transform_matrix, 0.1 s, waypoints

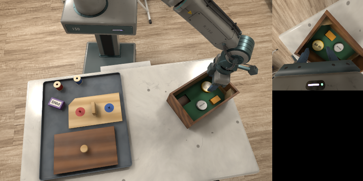R 444 533 74, 0 1 -100, 98 -19 0, 60. Camera 781 224 772, -38 0 -92, -2 100 1
matrix: 0.191 0.982 0.001 0.444 0.982 -0.191 0.005 0.533 0.005 0.000 -1.000 0.074; gripper: 0.060

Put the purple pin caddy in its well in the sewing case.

matrix: 0.190 0.982 0.001 0.445 0.982 -0.190 0.002 0.529 0.003 0.000 -1.000 0.102
